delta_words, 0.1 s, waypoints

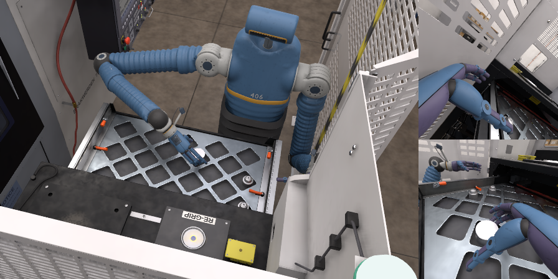R 41 1418 1077, 58 79 22, 40 -4 -92, 116, tips 12 -22 140, 24 125 138, 6 99 142, -10 98 139. L 401 1343 823, -95 10 -30, -30 5 95, 116, tips 15 27 139, 23 -111 142, 6 -111 142, -11 -111 137. Camera 1460, 5 78 63, 100 -7 0

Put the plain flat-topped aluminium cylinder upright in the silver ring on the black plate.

R left 1 close 44t502552508i500501499m500498500r500492497 L right 0 tipaway 0
